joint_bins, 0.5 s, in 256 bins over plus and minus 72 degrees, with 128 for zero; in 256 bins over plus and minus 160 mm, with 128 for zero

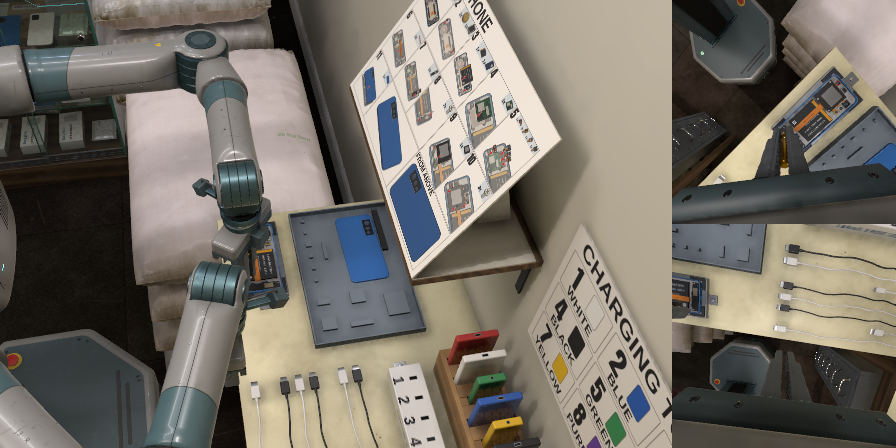R joints 91 58 -84 128 -85 95 -110, 473 -286 112, 0 0 -100, 0 -100 0, 8. L joints 86 10 -86 101 87 -94 -127, 528 -58 61, 0 0 -100, 61 79 0, 10. Torso joints 633. Base. Camera 474 -846 1219, 17 59 -79, 98 -21 5

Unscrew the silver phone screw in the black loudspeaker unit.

128 128 128 128 128 128 128 17 127 128 128 128 127 129 105 0 129 128 128 128
